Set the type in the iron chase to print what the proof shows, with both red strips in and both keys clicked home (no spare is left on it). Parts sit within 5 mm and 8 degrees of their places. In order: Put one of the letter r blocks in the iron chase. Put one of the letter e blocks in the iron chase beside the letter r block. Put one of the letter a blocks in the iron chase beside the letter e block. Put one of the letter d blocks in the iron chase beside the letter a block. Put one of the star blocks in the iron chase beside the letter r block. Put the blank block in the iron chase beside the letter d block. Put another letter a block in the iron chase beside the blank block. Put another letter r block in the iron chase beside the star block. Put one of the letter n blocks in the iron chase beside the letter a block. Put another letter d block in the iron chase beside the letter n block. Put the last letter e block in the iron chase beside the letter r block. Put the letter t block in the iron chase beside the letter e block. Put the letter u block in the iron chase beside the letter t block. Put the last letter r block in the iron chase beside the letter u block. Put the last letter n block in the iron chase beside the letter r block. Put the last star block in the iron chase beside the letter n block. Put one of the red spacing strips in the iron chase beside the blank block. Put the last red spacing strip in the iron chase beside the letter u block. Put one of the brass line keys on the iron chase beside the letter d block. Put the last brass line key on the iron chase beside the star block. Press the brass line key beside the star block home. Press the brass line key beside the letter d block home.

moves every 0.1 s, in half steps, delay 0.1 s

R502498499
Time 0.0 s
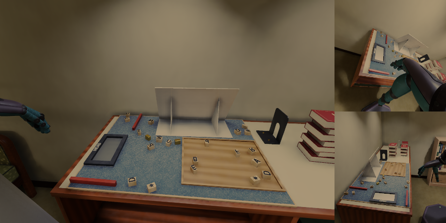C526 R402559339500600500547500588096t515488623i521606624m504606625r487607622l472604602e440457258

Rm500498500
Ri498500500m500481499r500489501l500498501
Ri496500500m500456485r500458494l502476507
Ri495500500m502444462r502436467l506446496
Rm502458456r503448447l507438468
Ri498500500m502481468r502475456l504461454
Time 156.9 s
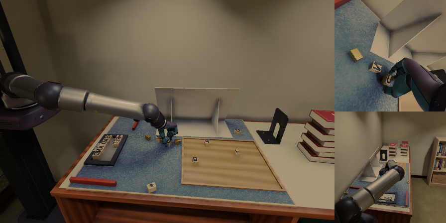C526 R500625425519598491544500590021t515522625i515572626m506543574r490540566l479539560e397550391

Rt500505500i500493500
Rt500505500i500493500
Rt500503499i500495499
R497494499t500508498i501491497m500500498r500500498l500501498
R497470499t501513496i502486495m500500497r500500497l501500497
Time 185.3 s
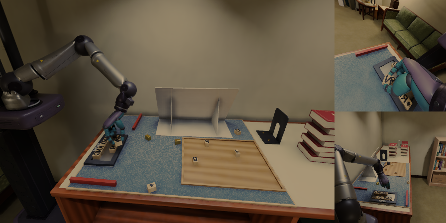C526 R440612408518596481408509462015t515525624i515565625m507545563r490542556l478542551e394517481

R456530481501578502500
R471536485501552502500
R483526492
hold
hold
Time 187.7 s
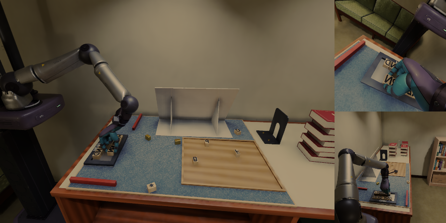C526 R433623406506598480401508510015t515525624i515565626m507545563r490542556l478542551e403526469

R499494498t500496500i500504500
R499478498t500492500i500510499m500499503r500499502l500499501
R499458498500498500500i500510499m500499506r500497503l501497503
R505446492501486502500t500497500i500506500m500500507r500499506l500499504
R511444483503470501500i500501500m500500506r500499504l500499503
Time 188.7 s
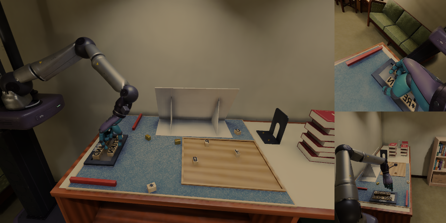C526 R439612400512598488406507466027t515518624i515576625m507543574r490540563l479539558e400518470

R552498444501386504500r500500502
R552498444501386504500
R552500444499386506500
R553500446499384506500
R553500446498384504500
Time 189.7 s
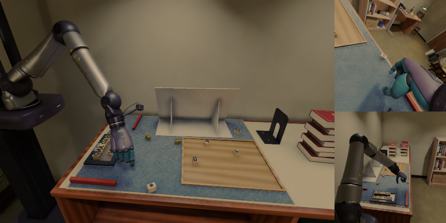C526 R463613379504600507546505411027t515518624i515576625m507543574r490540566l479539559e395501440

R550494453494396499500e434518283
R552494452495396496500e428550284
R552494452497396495500e424584292
R551492450498396494500
R552492447497394492500
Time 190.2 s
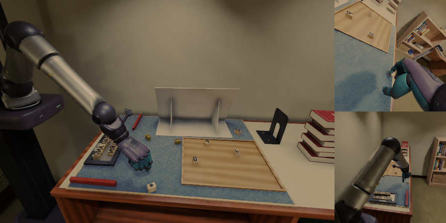C526 R474614369497600503595504470027t515518624i515576625m507543574r490540566l479539559e383506396

R544500447497402492500
R531520456498422494500
R517530472499446496500
R507524486
R502510496
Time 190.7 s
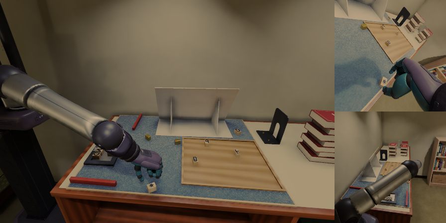C526 R483616359499600500594501535027t515518624i515576625m507543574r490540566l479539559e380535375

hold
R499498503502500499500
hold
hold
R498514504
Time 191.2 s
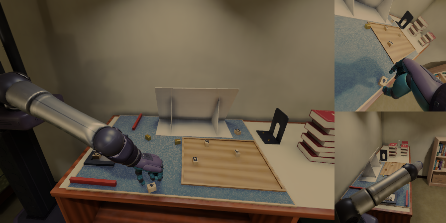C526 R483617359500600500592500539027t515518624i515576625m507543574r490540566l479539559e381538375

R498530504500498500500
R499542506
R501542504
R499526503
R497514502
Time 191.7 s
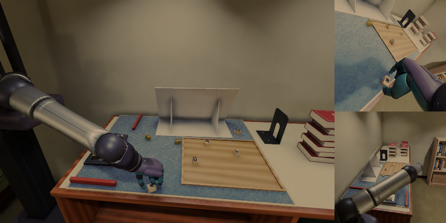C526 R484623359500600501592500540027t515518624i515576625m507543574r490540566l479539559e382542375

hold
hold
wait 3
R499496503
hold
R498496504
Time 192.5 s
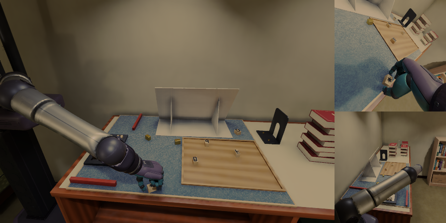C526 R484625359500600500592500540027t515518624i515576625m507543574r490540566l479539559e382544375

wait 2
R498498501
hold
Rt500505500i500495500
hold
R498500501i500495500
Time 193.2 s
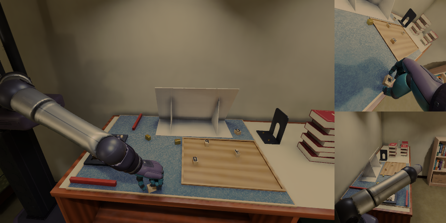C526 R484625359500600500592500540026t515518624i515575625m507543574r490540566l479539559e382543375

Rt500504500i500495500
Rt500504500i500495500
Rt500504500i500495500
Rt499504500i500495500
Rt499502499i500497499
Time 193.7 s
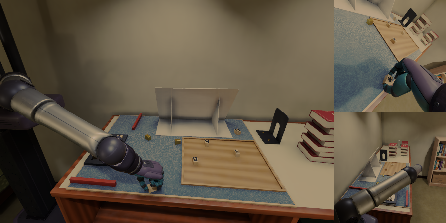C526 R484625359500600500592500540016t515525625i515567626m507543574r490540566l479539559e382543375

R498494501t500507498i501493498m500500498r500501499l500500499
R498470501t501512497i502489497m500500497r500500497l500500497
R497442502500498500500t502513497i502488497l501500497
R489428509500488500500m500500497r500500497
R478432517500472500500t501513497i501488497m500500497r500500497l501501497
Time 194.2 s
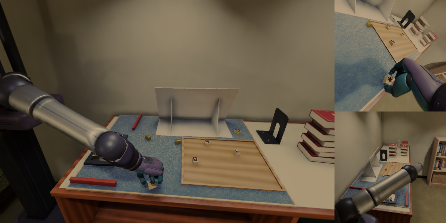C526 R483620359500600500591500541014t515526624i516566625m507544571r490540563l479539557e382541375

R459452532500442500500m500500497
R441472546500416500500m500500497r500500497
R428488554500398500500m500500497r500500497l500500498
R423494558500388500500
R421496561501384502500m500500497r500501498l500500498
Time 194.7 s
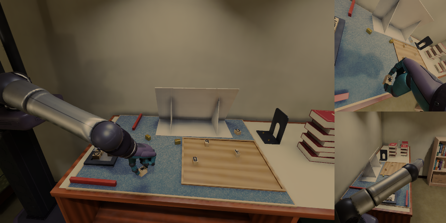C526 R473612367500600499559500581014t515526624i515566625m507544566r491540559l479540553e380538374

R419498563501382502500
R420500564501382502500
R419500563501382502500m500501498r499501499l500501499
R419498563501384502500e516484518
R418498561501384502500
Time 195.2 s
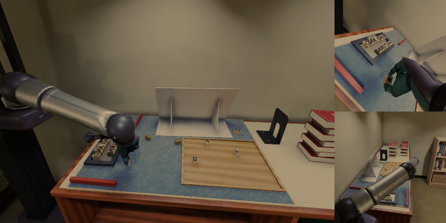C526 R456612380501600499476501597014t515526624i515566625m507544563r490541557l479540552e384538378

R419498563501384502500t502512497r500501499l500501499
R419500563499382503500
R421500561499384503500
R423504558499390503500
R437520546499410503500
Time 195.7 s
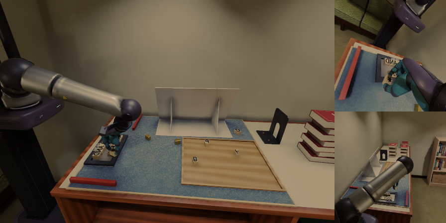C526 R440612393501600500411501545014t516526624i515566625m507545562r490542556l478542551e384529381

R454534535499434503500
R474530519501462502500
hold
hold
R497500502
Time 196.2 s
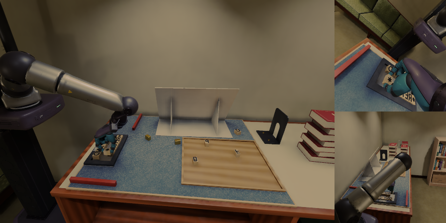C526 R432617399500600500400500508014t516526624i515566625m507545562r490542556l478542551e385524384

hold
hold
Rt500512497r500501500
hold
R499500498
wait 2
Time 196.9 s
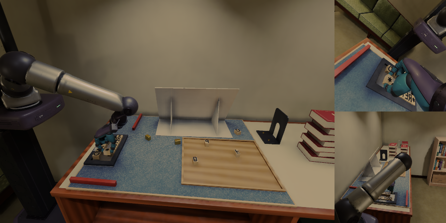C526 R432617399500600500400500508014t515526624i515566625m507545562r490543556l478542551e385524384

hold
R496508498e501512494
R497518495
R497526495500498500500
R499528498
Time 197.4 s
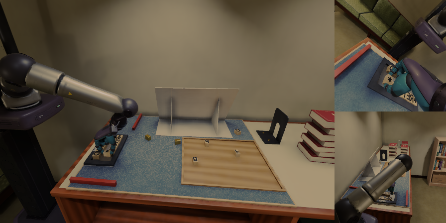C526 R432619398500600500400500508014t515526624i515566625m507545562r490543556l478542551e385526383

R501522504
R503512508
R503504508
R503502508
R501500504
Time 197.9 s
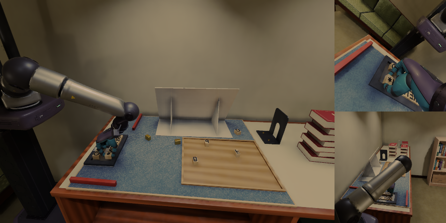C526 R433623399500600500400500507014t515526624i515566625m507545562r490543556l478542551e386528383

hold
R498498501
hold
hold
Rt500506499i501493499
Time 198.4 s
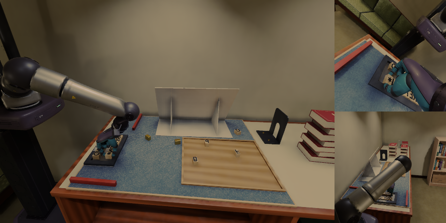C526 R433623399500600500400500507014t515526624i515566625m507545562r490543556l478542551e386529384

R498496501t499500500i500499500
Rt500498500i500502500
R498494501t500496500i500504500
R498482501t500494500i500507500m500499503r500499502l500499501
R498466501m500499507r500500504l500498505
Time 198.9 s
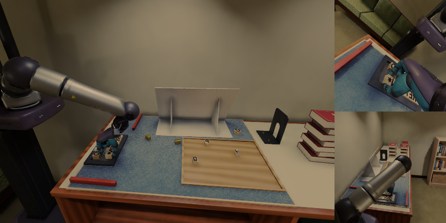C526 R433622400500600500400500507019t515523624i515570626m507545563r490543556l478542551e386528384

R497452514t500497500m500498507r500499503l500499504
R497446533m499499507r500498506l501498504
R498456573501502497500m499500505r500498505l501499504
R500470610r500500503l501499504e517482530
R502484638501502497500r500500502e531492540
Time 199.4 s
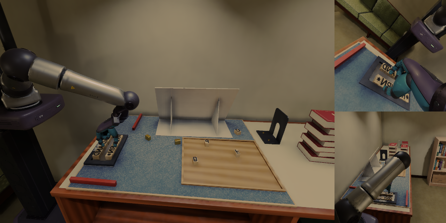C526 R433613407501600500400501508024t515519624i515575626m506543572r490540563l479539557e385522386

R506490649499502496500m500501501r500500502e540498550
R510494654l500500501e546504559
R515496655499502496500
R520498654499502496500m500500501
R527500652499504496500
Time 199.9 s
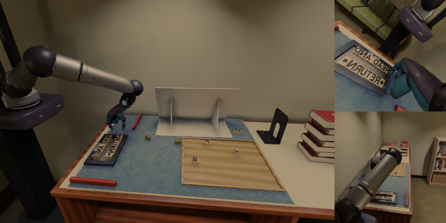C526 R436611439503600500400503509025t515519624i515575626m506544574r490541566l479539559e394522397

R536502651501504494500
R545502645501504494500
R555502639501502494500
R562506627500502493500
R555522598
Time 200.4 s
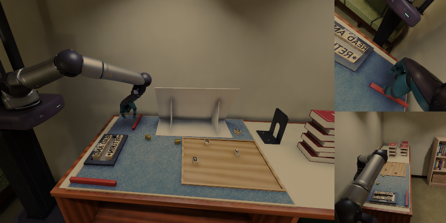C526 R445612471506600499401506512025t515519624i515575626m506543574r490541566l479539559e405527418

R538534566499502496500
R521530532
hold
R500504500
hold
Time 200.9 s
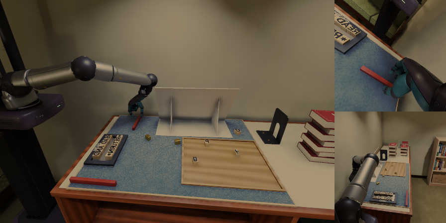C526 R452617483508600499401508513025t515519624i515575626m506543574r490541566l479539559e410535432

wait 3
R498498497
hold
hold
R498498497
hold
hold
Rt500499500i500501500m500500501
Rt500493501i501509501m499501511
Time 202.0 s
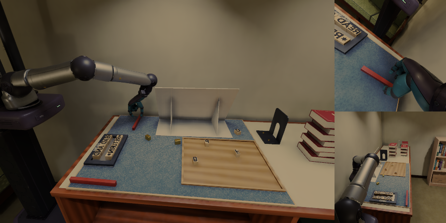C526 R452617482509600499401509513025t515519624i515575626m506543574r490541566l479539559e410535432

Rt500482502i504519501m499513534
Rt500474499i507525499m498544547
Rt500476497m500558538
Ri505512497m501544517
Rm502525502
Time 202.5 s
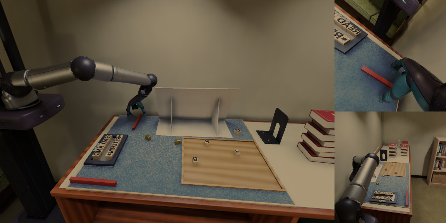C526 R452617482509600499401509513088t515492624i521601625m505590625r490541566l479539559e410535432

Rm501511500
hold
Rm500503500
hold
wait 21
R499506498t500511502i500492502m500494500e503516498
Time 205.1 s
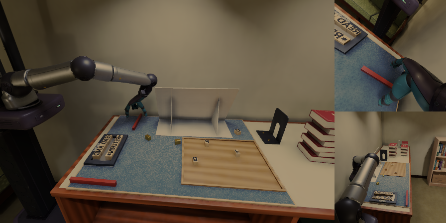C526 R452617482509600499401509513096t515488622i523605624m506607625r490541566l479539559e410535432

R499512498t500519502i500483502m500488500e503518498
R499520498m500488500
R499520498t500513500i500489500m500488500
R498522501t500512500i500490500m500488500
R498520501t500513500i500490500m500488500
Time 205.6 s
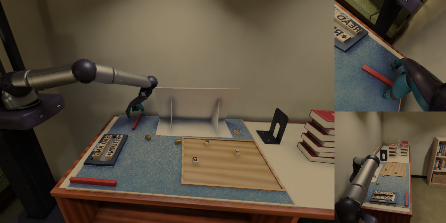C526 R453620482509600499401509513066t515508624i523588626m506591625r490541566l479539559e411538432

R497520499t500512500i500489500m500488500
R499520498t500510500i500489500m500488500
R499514498t500507500i500489500m500488500
Rt500502500i500494500m500495500
Rt500502500i500496500m500495500
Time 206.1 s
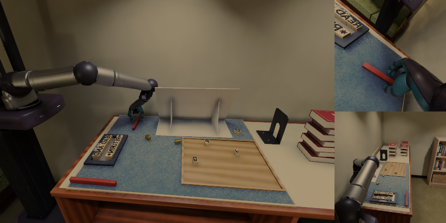C526 R453625483509600499401509513033t515524625i523570626m506572626r490541566l479539559e412540432

Rt501502499i500497499m500498499
R498498497500502500500t501509498i500494499m500495499r500500498l500501498
Rt500501500i501500500m500498500r500500501l500501500
Ri500502500l500500501
hold
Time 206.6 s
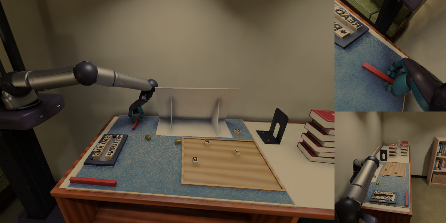C526 R453625482508600499401509513024t515528624i524566625m506568625r490541565l478539559e412541432

Rt500503500i500495500m500495500
R497500499i500496500
Rt500505500i500495500m500495500
Rt500504500i500495500m500495500
Rm500495500
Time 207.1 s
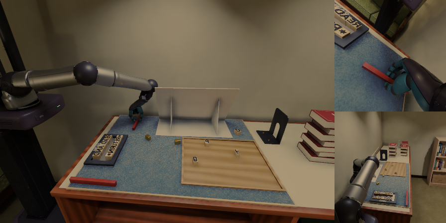C526 R453625483508600499401509513018t515530624i524563625m506563625r490541567l478539560e412541432

Rt500504500i500495500m500495500
Rt500504500i500495500m500495500
Rt500499500i500494500m500500499
R499484498t500505498i499497499m500497498r500500499l500500499
R499456498t501513496i499495498m500495497r500500497l501500497
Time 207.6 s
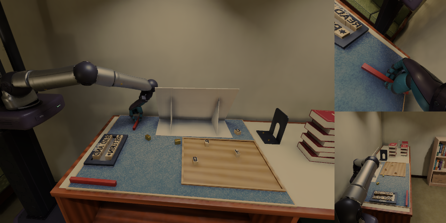C526 R453625483508600499401509513012t515531625i524557626m506559625r490541567l478539560e412541432

R496434493t502519494i498495497m500492497
R489428483i499493497r500500497l501501497
R476440456500498500500i498492497m499491497r500500497l501501497
R460460421
R446480387500496500500r500500497l500500498
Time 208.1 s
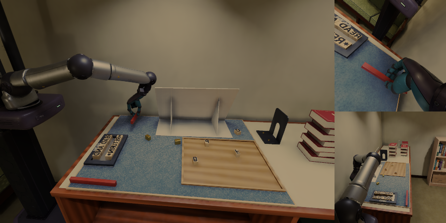C526 R451613478509600498401509513009t515534624i524558625m506558625r490541562l479540555e409533429

R440492367r500500497l500500498e452456386
R439496359
R442498356501498502500r499501497l500501498
R444498355501496502500
R445498354
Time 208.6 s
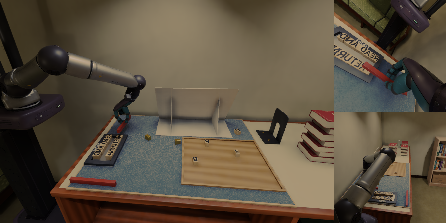C526 R439611450509600499401509511009t515534624i523558625m506557625r490541558l479540553e399522406

R448498355r500501498l500501499
R449500356498498501500e431480423
R456510378
R467526409
R480532444
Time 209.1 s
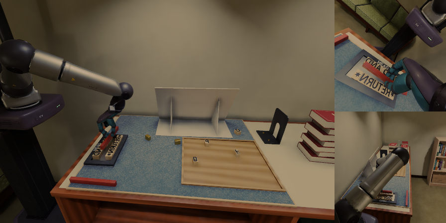C526 R428612420509600499401509509009t515534624i523558625m506557625r490542556l478542551e384517388

hold
R495510492
hold
hold
hold
hold
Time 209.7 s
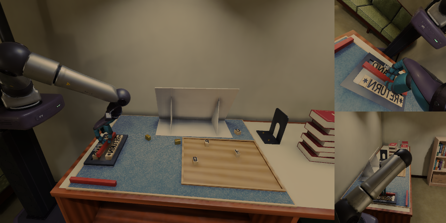C526 R426616415508600499401508509009t515534624i523558625m506557625r490542556l478542551e382518385

hold
R498498501
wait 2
R495504508492492498500
R493508512483486499500t500516495i499492497m500492496r500501500
R494514513474486500500
R496516512474492500500
R499512513481496500500
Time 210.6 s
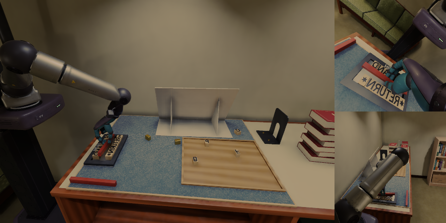C526 R426618416509599489400509502009t515533624i523557625m506557625r490543556l478542551e385517388

R498506511
R498500508
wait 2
Rt500513496i499494498m500494497
R499498503t500504499i500498499m500498499
Rt500499500i500501500m500501500
